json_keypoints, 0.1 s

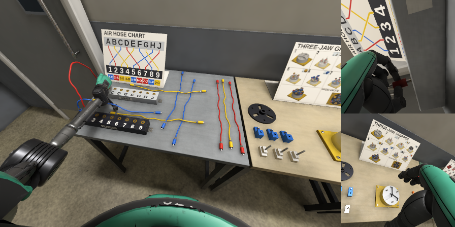R 296 -501 492, 1 0 -100, 86 -51 1, 96, tips 15 -12 123, 21 106 124, 4 106 125, -13 107 122, -28 104 102. L 680 477 66, 43 83 -37, -90 40 -16, 2, tips 16 -35 106, 20 -58 109, 7 -45 63, -10 -43 56, -22 -42 50. Base. Head 5 48. Camera 101 7 551, 62 6 -78, 8 -100 0
{"right": {"points": [295.1, -500.8, 611.5, 246.4, -471.1, 491.0, 346.4, -530.0, 492.0], "thumb": [15.0, -12.1, 123.1], "index": [21.1, 105.7, 124.2], "middle": [4.0, 106.3, 125.3], "ring": [-12.5, 106.7, 121.6], "little": [-28.1, 104.4, 102.2]}, "left": {"points": [628.7, 378.1, 110.1, 669.8, 481.7, 64.2, 689.8, 472.9, 67.7], "thumb": [16.4, -34.8, 105.6], "index": [19.8, -58.4, 109.5], "middle": [6.6, -45.3, 62.7], "ring": [-9.8, -43.4, 56.0], "little": [-21.7, -42.3, 50.2]}, "base": [0.0, 0.0, 0.000], "head": [0.083, 0.842]}

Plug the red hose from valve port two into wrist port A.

{"right": {"points": [295.2, -500.8, 611.5, 246.5, -471.2, 491.1, 346.5, -530.0, 492.0]}, "left": {"points": [628.8, 377.9, 104.5, 670.6, 481.3, 59.1, 689.1, 473.2, 62.3], "thumb": [19.4, -45.8, 99.6], "index": [20.8, -47.4, 102.5], "middle": [6.6, -45.3, 61.6], "ring": [-10.3, -43.7, 55.5], "little": [-22.0, -42.3, 49.9]}, "base": [0.1, 0.0, 0.000], "head": [0.083, 0.840]}
